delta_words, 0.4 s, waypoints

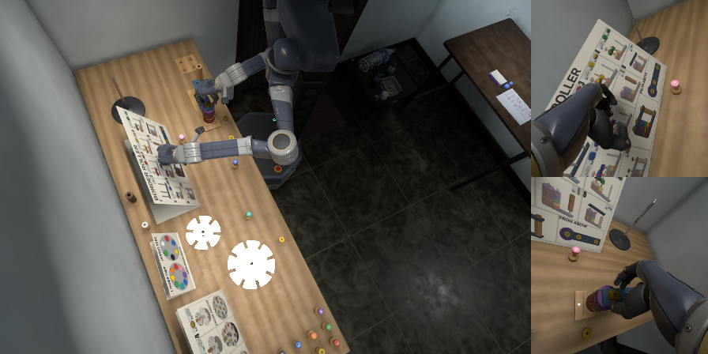R -94 1243 801, -1 100 0, -99 -1 12, 31, tips 15 23 125, 24 69 125, 6 70 125, -9 41 63, -22 40 56. L -208 1219 515, 1 100 2, 93 0 -37, 28, tips 16 -17 107, 16 -77 108, 6 -43 74, -10 -40 66, -21 -39 59. Base. Camera 1393, 12 93 35, 99 -13 0

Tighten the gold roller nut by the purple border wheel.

R right 1 down 2 away 2 ccw 50 open 1t499500500i500501500m500500500r500500503l501499503 L left 1 close 1t500500500i500500499m500500500r500500500l500501500 B500500500
